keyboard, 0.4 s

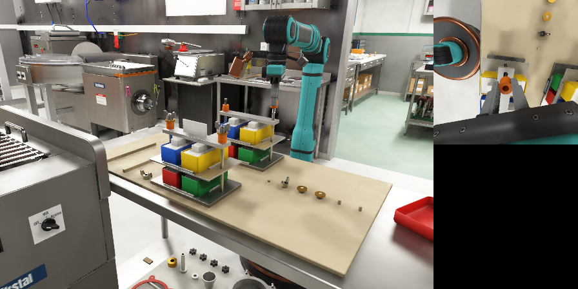R 194 223 1034, 1 100 0, -30 1 -95, 22. Base. Camera 465, 0 34 94, 100 -1 0

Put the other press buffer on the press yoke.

> f39 s1 x21
